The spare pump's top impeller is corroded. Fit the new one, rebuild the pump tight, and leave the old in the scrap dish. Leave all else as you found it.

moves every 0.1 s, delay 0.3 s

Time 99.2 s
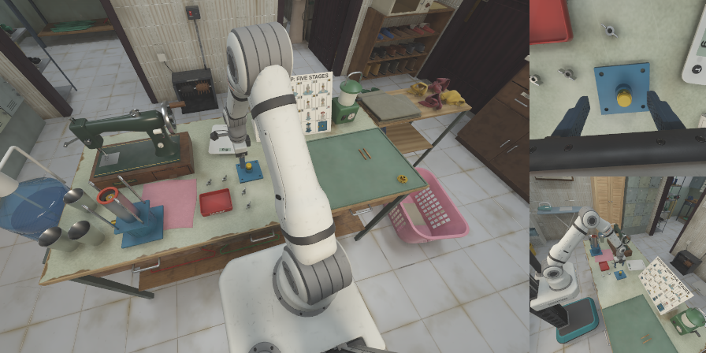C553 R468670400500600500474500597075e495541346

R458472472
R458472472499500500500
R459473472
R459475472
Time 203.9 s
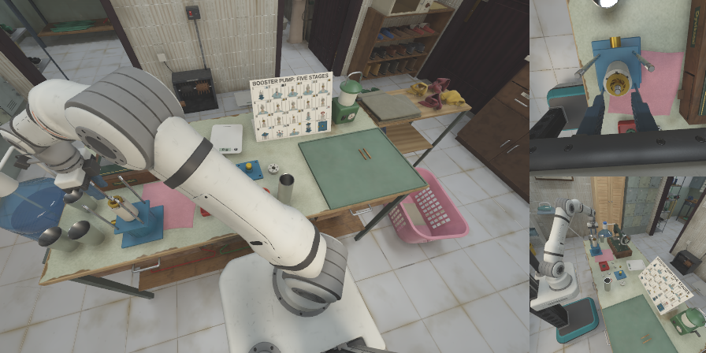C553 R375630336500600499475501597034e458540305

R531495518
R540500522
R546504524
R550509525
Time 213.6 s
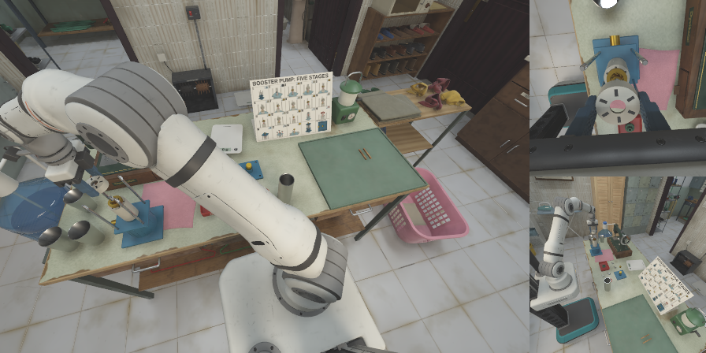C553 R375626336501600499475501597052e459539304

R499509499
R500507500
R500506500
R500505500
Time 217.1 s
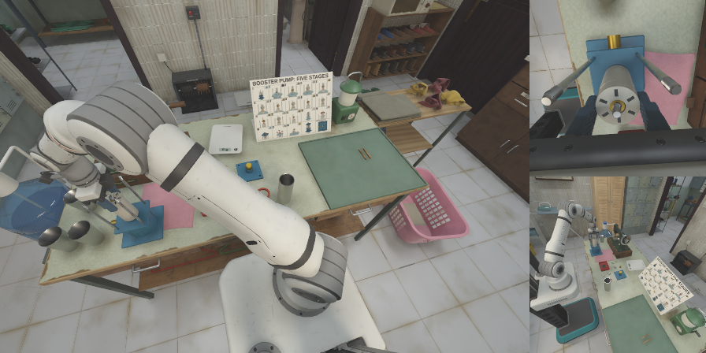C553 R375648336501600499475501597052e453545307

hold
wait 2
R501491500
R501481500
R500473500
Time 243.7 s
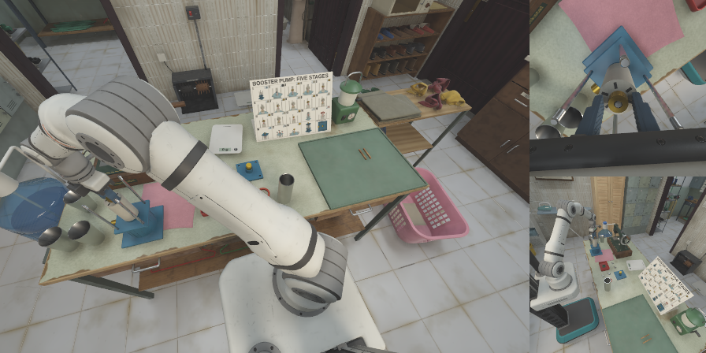C553 R378642337499600500597501475036e455543306

R500500500500444500500
R500500501500444500500
R500500501500444500500
R500500500501444500500
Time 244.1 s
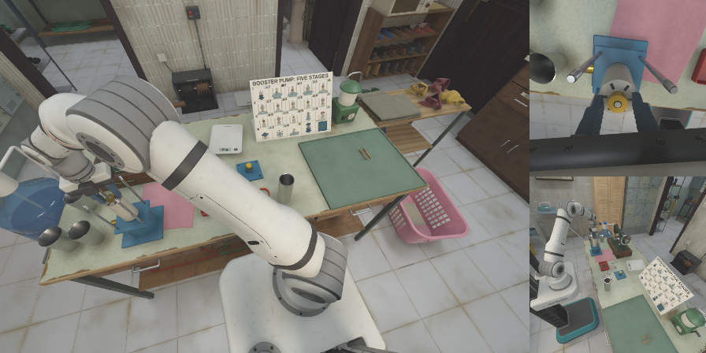C553 R377642337499600499584501554036e455543306

R500500500501445500500
R500499499500445500500
R500500500500444500500
R501500500500444500500
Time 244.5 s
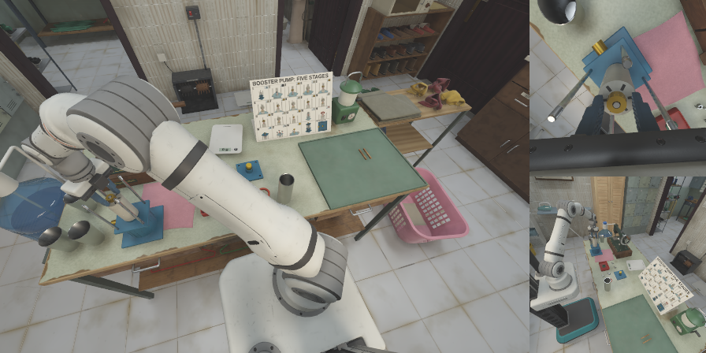C553 R375643337500600499518501598036e455543306

R501500500500444500500
R500499500500444500500
R500500500500444500500
R500500500500444500500
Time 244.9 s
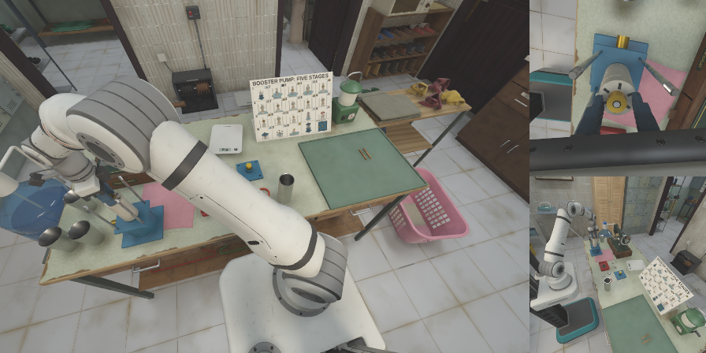C553 R375643336501600499441501581036e455543306

R500500500500444500500
R500499500500444500500
R500500499500444500500
R500500499500444501500
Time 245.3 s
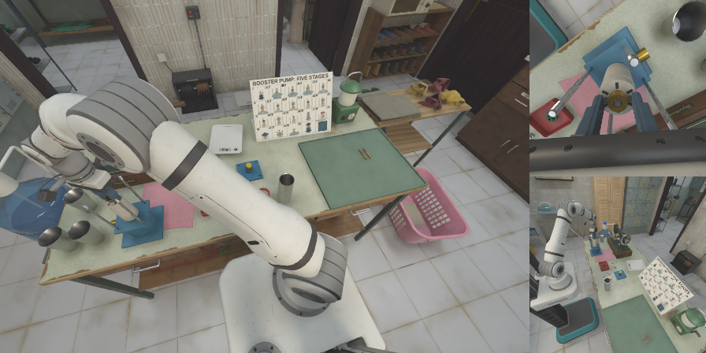C553 R375642335501600500401501512036e455543306

R500500500500448501500
R500499501500467500500
hold
R500500500500498500500
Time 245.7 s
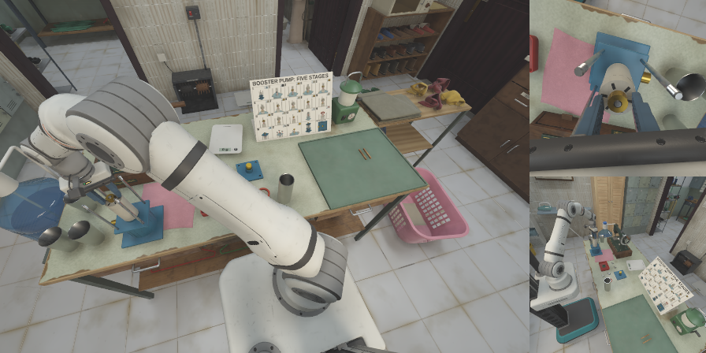C553 R377643334501600501423501436036e455543306

R500500499
hold
R500500500500500500464
R500500500
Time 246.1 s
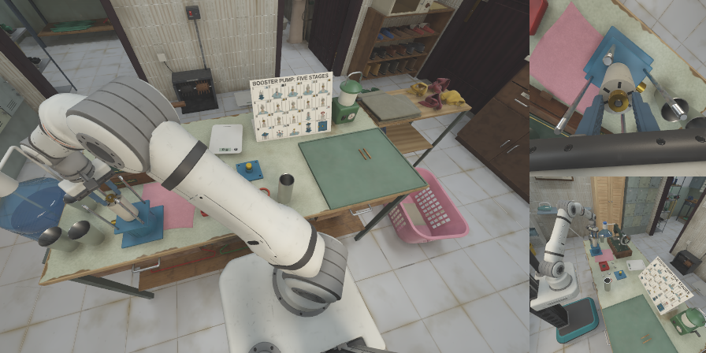C553 R377642334500600501445501416036e455543306

hold
hold
R500500500500504500500
R500500500500522500500
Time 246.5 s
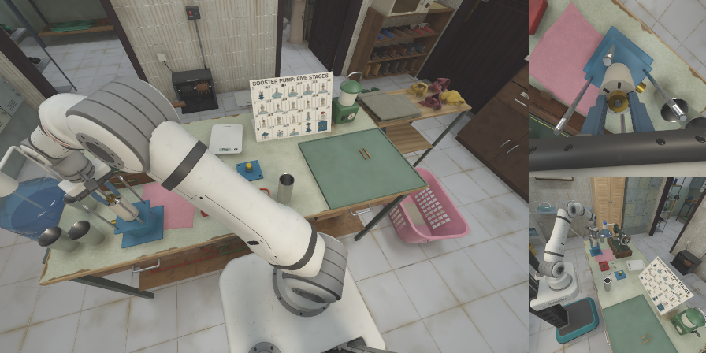C553 R377642334500600501446501416025e455543306

R500500500500542500500
R500500500500551500500
R500500500500553500500
R500500500500554500500
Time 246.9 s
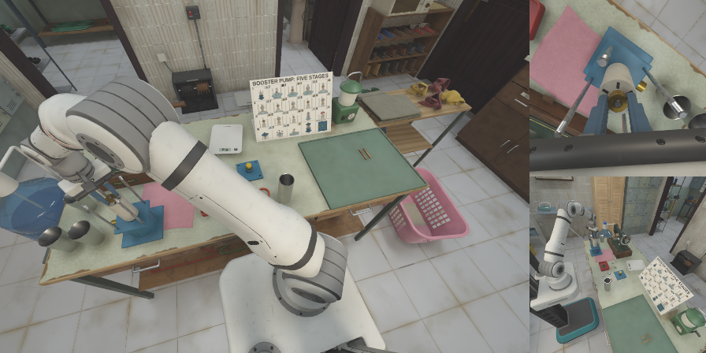C553 R377642334500600501435501424024e455543306

R500500500500554500500
R500499500500553500500
R500499500500553500500
R499499500500553500500
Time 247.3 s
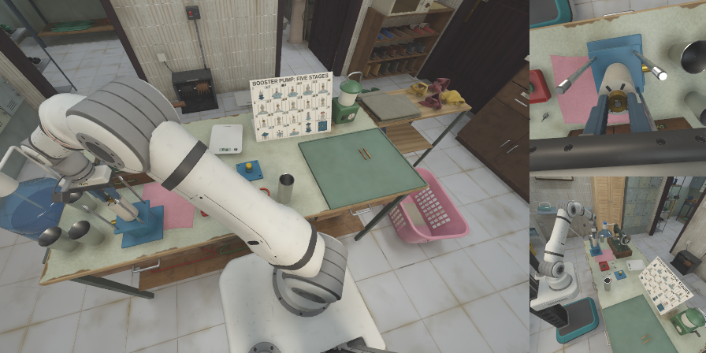C553 R375642334501600500401501490024e455543306

R499499500500554500500
R499499501500554500500
R499499501500553500500
R499499501500553500500
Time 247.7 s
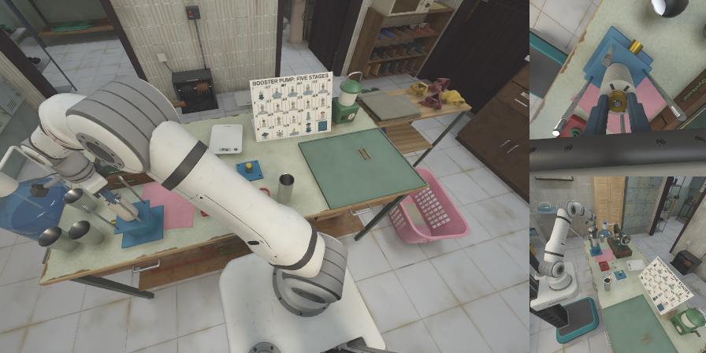C553 R375643335501600500422501563024e455543306

R499499501500554500500
R499499501500554500500
R499499501500553500500
R500499501500553500500
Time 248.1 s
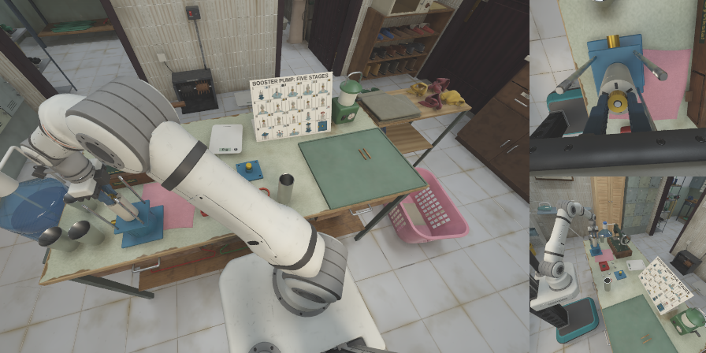C553 R375643337501600499489501599024e455543306

R500499501500554501500
R500499501500554501500
R499498501500553500500
R499498502500553500500
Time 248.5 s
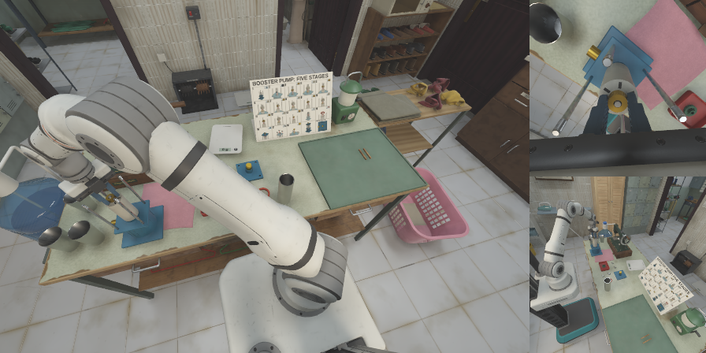C553 R376643337500600499562501579024e455543306

R500499502500554500500
R500499502500554500500
R500498501500553500500
R500498501500553500500
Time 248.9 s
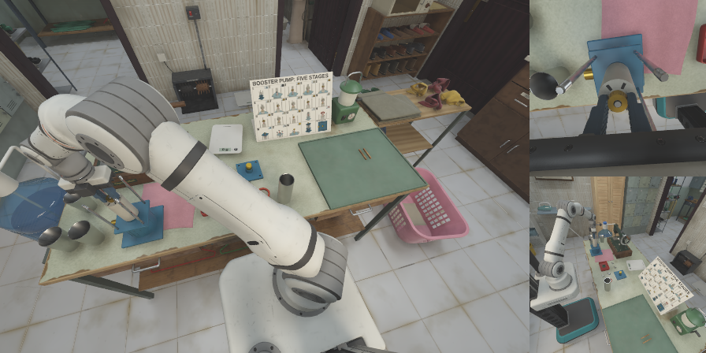C553 R377643337500600499599501512024e455544306

R500499501500554500500
R500499501500554500500
R501499501500554500500
R501499501500553500500
